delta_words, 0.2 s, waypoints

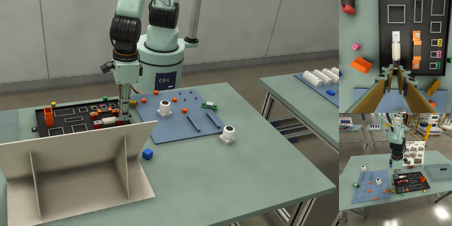R -104 761 1100, 0 100 0, -26 0 96, 13. Base. Camera 1617, 5 56 83, 100 -10 0

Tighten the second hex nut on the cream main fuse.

R left 5 away 8 ccw 39
